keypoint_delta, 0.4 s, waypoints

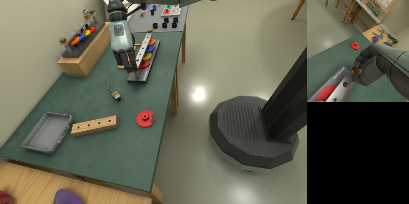R -145 393 519, 0 100 0, 1 0 -100, 29, tips 20 32 148, 31 80 150, 8 80 150, -13 49 80. Base. Camera 1310, -12 78 61, 99 15 0

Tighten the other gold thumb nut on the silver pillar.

R500500500500500493500500507t500499500i500492500m500492500r500500500 B500500500
